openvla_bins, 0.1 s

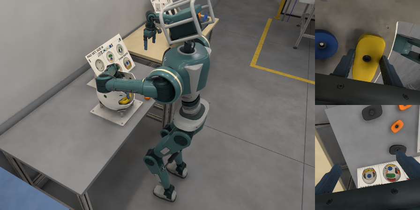R -55 -437 1703, -5 73 68, -46 59 -67, 110. L -216 -49 1565, 33 86 39, 81 -4 -59, 51. Base. Camera 1151, 4 -73 -68

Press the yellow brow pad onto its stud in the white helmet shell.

128 128 128 128 128 128 255 128 128 128 128 128 128 96 128 128 128
